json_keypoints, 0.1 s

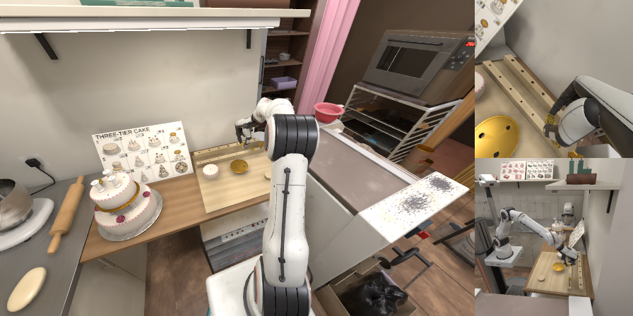R 737 -179 1034, 1 0 -100, 96 29 1, 11, tips 22 42 176, 22 86 178, 10 62 90, -14 59 81, -31 59 73. Base. Camera 21 126 1599, 70 -26 -66, -35 -94 0
{"arm": {"points": [736.5, -178.5, 1153.7, 722.4, -183.0, 1033.6, 752.3, -174.0, 1033.9], "thumb": [21.6, 41.6, 176.4], "index": [22.2, 85.7, 178.3], "middle": [9.6, 62.5, 90.5], "ring": [-14.3, 58.7, 80.9], "little": [-30.9, 58.9, 73.1]}, "base": [0.0, 0.0, 0.000]}

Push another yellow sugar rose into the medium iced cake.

{"arm": {"points": [719.5, -139.4, 1178.7, 709.8, -142.6, 1058.7, 728.4, -135.2, 1058.7], "thumb": [22.6, 49.6, 174.7], "index": [22.9, 78.6, 176.1], "middle": [9.6, 63.4, 89.4], "ring": [-14.3, 60.6, 79.1], "little": [-30.3, 58.8, 72.9]}, "base": [0.0, -0.1, 0.000]}
